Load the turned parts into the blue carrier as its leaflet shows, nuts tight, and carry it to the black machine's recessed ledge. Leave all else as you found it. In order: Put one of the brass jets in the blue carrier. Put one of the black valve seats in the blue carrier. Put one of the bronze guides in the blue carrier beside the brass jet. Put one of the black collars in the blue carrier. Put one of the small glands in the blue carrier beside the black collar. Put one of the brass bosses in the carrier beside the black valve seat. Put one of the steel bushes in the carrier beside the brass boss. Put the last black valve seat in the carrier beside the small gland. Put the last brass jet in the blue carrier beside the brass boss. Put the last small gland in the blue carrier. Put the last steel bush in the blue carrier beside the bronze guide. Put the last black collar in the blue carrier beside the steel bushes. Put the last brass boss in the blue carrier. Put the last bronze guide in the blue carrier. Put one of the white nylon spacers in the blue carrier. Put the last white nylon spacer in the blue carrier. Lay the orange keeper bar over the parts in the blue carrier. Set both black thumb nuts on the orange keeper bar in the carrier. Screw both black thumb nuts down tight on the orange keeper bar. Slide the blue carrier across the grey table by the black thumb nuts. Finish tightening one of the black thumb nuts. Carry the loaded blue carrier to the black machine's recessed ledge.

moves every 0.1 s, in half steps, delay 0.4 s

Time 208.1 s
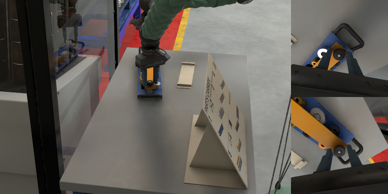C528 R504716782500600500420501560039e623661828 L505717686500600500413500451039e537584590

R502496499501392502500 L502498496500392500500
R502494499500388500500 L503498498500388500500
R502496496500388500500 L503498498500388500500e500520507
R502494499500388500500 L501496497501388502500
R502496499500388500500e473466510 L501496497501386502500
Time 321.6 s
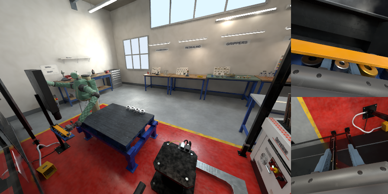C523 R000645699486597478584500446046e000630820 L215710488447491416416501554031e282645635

B509500500
B508500500
B507500500
B506500500
B505500500
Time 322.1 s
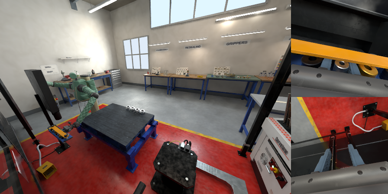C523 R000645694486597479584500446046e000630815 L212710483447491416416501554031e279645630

B504500500
B503500500
hold
hold
B501500500
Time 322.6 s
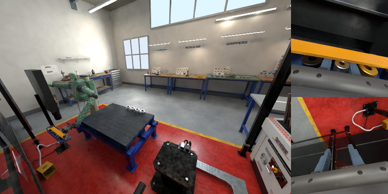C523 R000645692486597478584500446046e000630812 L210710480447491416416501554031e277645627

B503500500
B504500500
B505500500
B506500500
B507500500
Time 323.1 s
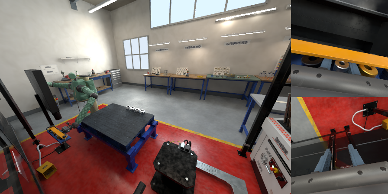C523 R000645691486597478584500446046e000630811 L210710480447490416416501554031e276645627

B508500500
B509500500
B510500500
B511500500
B511500500
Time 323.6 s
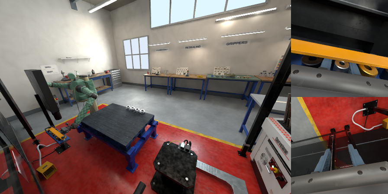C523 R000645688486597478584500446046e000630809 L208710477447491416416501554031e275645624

B511500500
B511500500
B511500500
B512500499
B511500499
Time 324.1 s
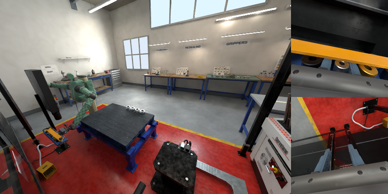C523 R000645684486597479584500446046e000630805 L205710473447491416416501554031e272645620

B510500500
B510500500
B509500500
B507500500
B506500500
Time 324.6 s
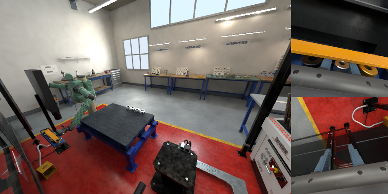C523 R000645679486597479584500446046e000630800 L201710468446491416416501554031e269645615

B506500500
B505500500
hold
B502500500
hold
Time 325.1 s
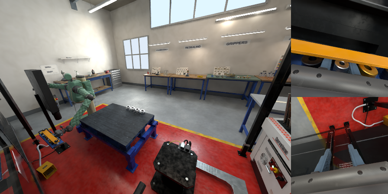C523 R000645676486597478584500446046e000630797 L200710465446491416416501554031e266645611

hold
B501500500
B503500500
B505500500
B506500500
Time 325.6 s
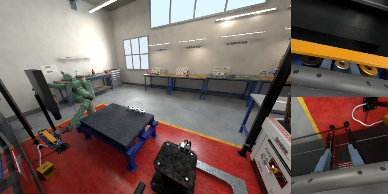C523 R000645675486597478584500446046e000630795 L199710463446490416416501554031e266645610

B507500500
B508500500
B509500500
B510500500
B510500500
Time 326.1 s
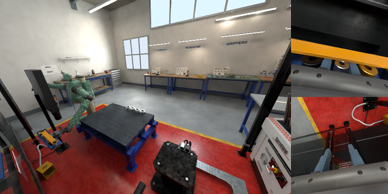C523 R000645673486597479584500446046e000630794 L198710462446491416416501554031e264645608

B510500500
B511500500
B511500500
B512500500
B511500500
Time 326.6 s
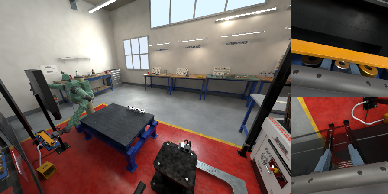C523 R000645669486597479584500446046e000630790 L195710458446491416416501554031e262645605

B511500500
B510500500
B510500500
B509500500
B508500500
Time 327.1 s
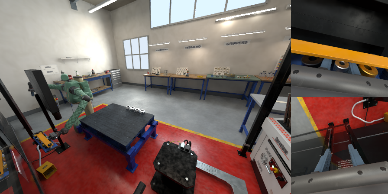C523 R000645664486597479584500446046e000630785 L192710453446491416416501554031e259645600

B507500500
B507500500
B506500500
B504500500
hold
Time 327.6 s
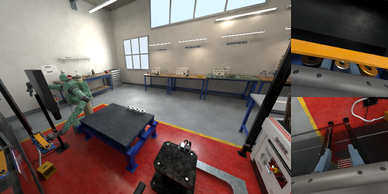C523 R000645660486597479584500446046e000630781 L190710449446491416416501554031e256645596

B501499500
hold
B502500500
B503500500
B505500500
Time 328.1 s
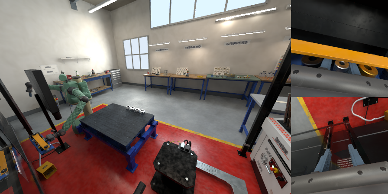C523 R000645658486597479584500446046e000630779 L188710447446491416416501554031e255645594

B506500500
B507500500
B508500500
B509500500
B510500500
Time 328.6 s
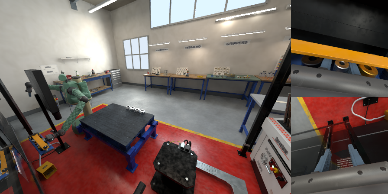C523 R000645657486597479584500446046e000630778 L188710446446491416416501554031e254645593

B511500500
B511500500
B511500499
B511500499
B511500500
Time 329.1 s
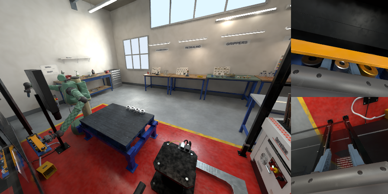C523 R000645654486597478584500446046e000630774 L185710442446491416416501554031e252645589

B510500501
B509500500
B509500500
B508500500
B506500500
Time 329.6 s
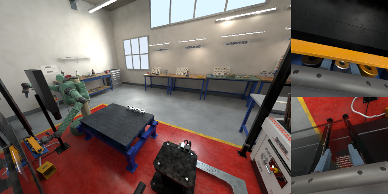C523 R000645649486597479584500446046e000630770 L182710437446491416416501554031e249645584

B504500500
B503500500
hold
hold
hold
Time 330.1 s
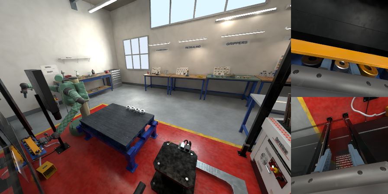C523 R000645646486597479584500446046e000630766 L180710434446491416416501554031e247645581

L499492504500500500500
L498488503
L498480503
L497474498
L496484495
L492502490
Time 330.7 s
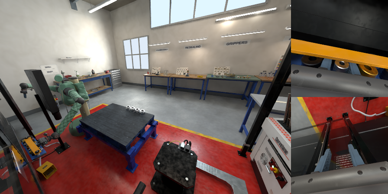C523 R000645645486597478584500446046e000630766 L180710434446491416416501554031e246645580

L490512483502502501500
L485518476
L479518467501502498500
L475516459501500498500
L472510455503500499500
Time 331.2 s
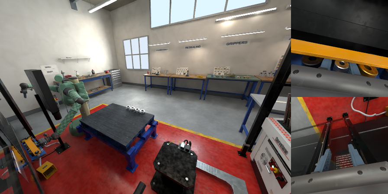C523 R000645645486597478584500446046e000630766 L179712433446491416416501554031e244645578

L467500452503500499500
L464490449501502498500e426518448
L462484446e417516444
L463480444
L463478444
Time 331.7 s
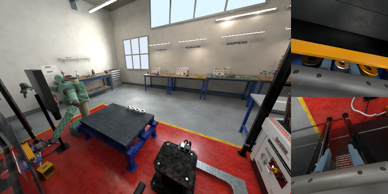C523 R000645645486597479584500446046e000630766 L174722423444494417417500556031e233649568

L462478446
L465480448500498500500
L467478452
L477476463
L481476471
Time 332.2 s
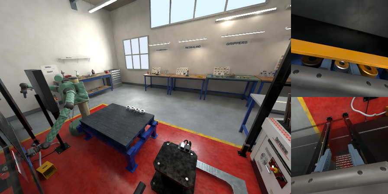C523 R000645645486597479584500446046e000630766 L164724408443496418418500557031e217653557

L491476482
L495476489
L499476497
hold
hold
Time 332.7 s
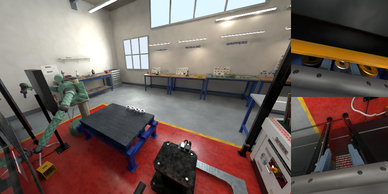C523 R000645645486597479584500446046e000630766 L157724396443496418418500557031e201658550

hold
L501484503
L501490503500500500500
L499496504
L501496506501500498500e476530496
